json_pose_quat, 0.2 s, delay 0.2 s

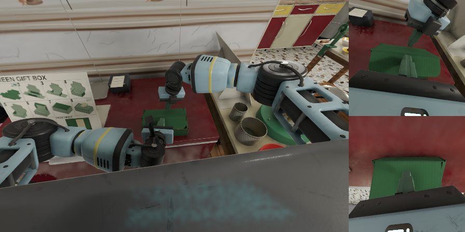R 536 -39 115, 9 20 -98, 11 -98 -19, 0. L 430 -4 145, 90 -19 -40, -20 -98 0, 0. Base. Head -8 52. Camera 92 -10 609, 61 -9 -79, -14 -99 0
{"right": {"position": [0.536, -0.039, 0.115], "rotation": [0.096, -0.993, -0.050, -0.051], "gripper": 0.000}, "left": {"position": [0.430, -0.004, 0.145], "rotation": [0.057, 0.833, -0.085, 0.544], "gripper": 0.000}, "base": [0.000, 0.000, 0.000], "head": [-0.142, 0.909]}

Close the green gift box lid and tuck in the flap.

{"right": {"position": [0.528, -0.036, 0.114], "rotation": [0.167, -0.972, -0.160, -0.040]}, "left": {"position": [0.431, -0.004, 0.144], "rotation": [0.057, 0.833, -0.086, 0.543]}}
